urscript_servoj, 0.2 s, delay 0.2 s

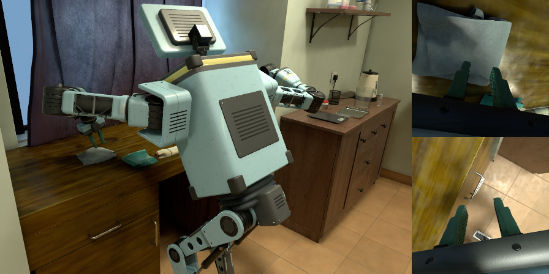R joints 141 125 -93 121 77 -98 43, 242 -631 932, 17 -20 -97, -76 -65 0, 40. L joints 126 43 -111 90 107 -63 41, 562 213 828, 0 -27 -96, 1 -96 27, 31. Torso joints 366. Base. Camera -730 878 1399, 64 -68 -36, -72 -69 4
servoj([2.4534, 2.1773, -1.6145, 2.1187, 1.3359, -1.7034, 0.7572]) # right
rq_move(163) # right
servoj([2.1994, 0.7515, -1.9326, 1.5722, 1.8617, -1.0934, 0.7220]) # left
rq_move(184) # left
set_torso([0.366])
set_base([0.000, 0.000, 0.0000])

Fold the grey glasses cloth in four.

servoj([2.4506, 2.1795, -1.6273, 2.1198, 1.3290, -1.6945, 0.7584]) # right
servoj([2.2534, 0.7783, -2.0094, 1.5754, 1.7613, -1.1854, 0.7340]) # left
rq_move(148) # left
set_torso([0.370])
